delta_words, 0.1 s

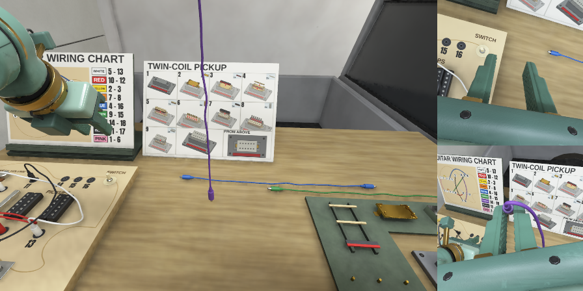R -60 -76 319, -36 44 82, 92 0 40, 10. L -236 201 356, 2 79 61, 100 0 -3, 32. Base. Head -14 34. Camera 417, 0 56 83, 100 0 0

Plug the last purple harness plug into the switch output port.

R right 0 close 10 L right 0 B500500500 E500500
